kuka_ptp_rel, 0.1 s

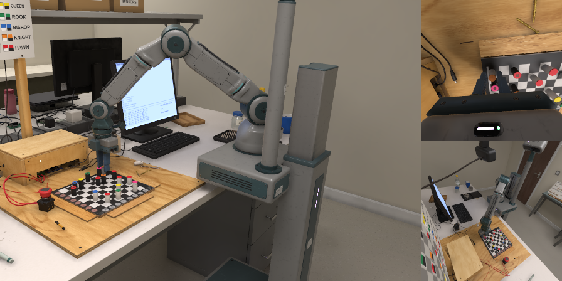R joints -48 49 -10 92 13 40 -60, 483 370 40, 0 1 -100, -100 -2 0, 23. Torso joints 546. Base. Camera -580 1248 622, 53 -78 -33, -82 -57 6

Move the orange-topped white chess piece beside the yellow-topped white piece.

PTP_REL {A1 0.00, A2 -0.05, A3 0.01, A4 0.17, A5 -0.01, A6 -0.11, A7 0.00}
GRIP(0.4)
